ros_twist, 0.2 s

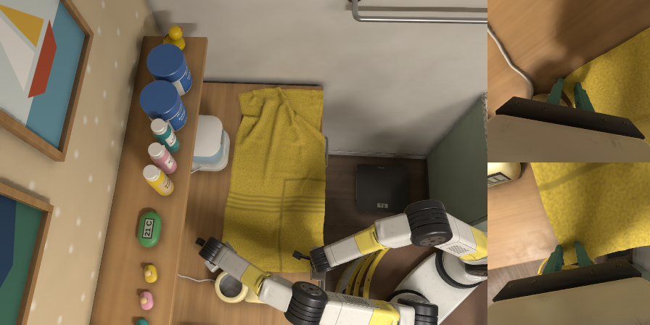R 410 259 894, 2 3 -100, 72 -70 0, 29. L 643 503 894, -5 0 -100, 2 -100 0, 27. Camera 387 450 2526, 30 -15 -94, -64 -76 -8

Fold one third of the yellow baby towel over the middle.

right_twist: {linear: {x: 0.000, y: 0.006, z: -0.003}, angular: {x: 0.00, y: 0.00, z: 0.00}}
right_gripper: {position: 0.023}
left_twist: {linear: {x: -0.002, y: 0.003, z: 0.003}, angular: {x: -0.01, y: 0.04, z: 0.00}}
left_gripper: {position: 0.023}
